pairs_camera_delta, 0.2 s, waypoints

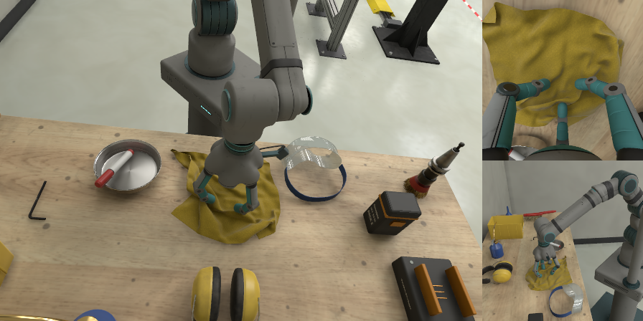R -33 82 741, -15 63 76, -26 72 -64, 56, tips 0 -38 179, 32 19 179, -33 18 179. Camera 654, 15 -61 -78

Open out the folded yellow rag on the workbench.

position x=-1 y=+3 z=+3 rotation rx=-0.1 ry=+0.1 rz=-0.1 grip=+1 thumb thumb_x=+0 thumb_y=+0 thumb_z=+0 index index_x=+0 index_y=+0 index_z=+0 middle middle_x=+0 middle_y=+1 middle_z=+0
